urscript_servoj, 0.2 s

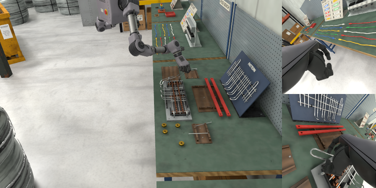R joints -28 41 109 1 -83 108, 284 -548 101, 5 3 -100, 5 -100 -2, 11, tips 15 27 109, 22 61 110, 5 45 63, -12 43 56, -28 40 51. L joints -11 34 119 8 -77 46, 420 439 192, 0 0 -100, -86 -50 0, 2, tips 15 -34 108, 22 -59 109, 5 -43 74, -11 -40 66, -27 -38 60. Torso joints 637. Base. Camera -784 -1846 955, 39 76 -52, 86 -50 -7
servoj([-0.4959, 0.7205, 1.9038, 0.0143, -1.4403, 1.8803]) # right
rq_move(225) # right
set_thumb([0.015, 0.027, 0.109]) # right
set_index([0.022, 0.061, 0.110]) # right
set_middle([0.005, 0.045, 0.063]) # right
set_ring([-0.012, 0.043, 0.056]) # right
set_little([-0.028, 0.040, 0.051]) # right
servoj([-0.1967, 0.5897, 2.0847, 0.1329, -1.3504, 0.8084]) # left
rq_move(250) # left
set_thumb([0.015, -0.034, 0.108]) # left
set_index([0.022, -0.059, 0.109]) # left
set_middle([0.005, -0.043, 0.074]) # left
set_ring([-0.011, -0.040, 0.066]) # left
set_little([-0.027, -0.038, 0.060]) # left
set_torso([0.637])
set_base([0.000, 0.000, 0.0000])

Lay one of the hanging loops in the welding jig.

servoj([-0.4518, 0.6925, 1.8871, 0.0433, -1.6205, 2.0336]) # right
rq_move(255) # right
set_thumb([0.017, 0.039, 0.104]) # right
set_index([0.021, 0.051, 0.105]) # right
set_little([-0.027, 0.040, 0.052]) # right
servoj([-0.1963, 0.5888, 2.0847, 0.1326, -1.3506, 0.8079]) # left
set_ring([-0.011, -0.041, 0.065]) # left
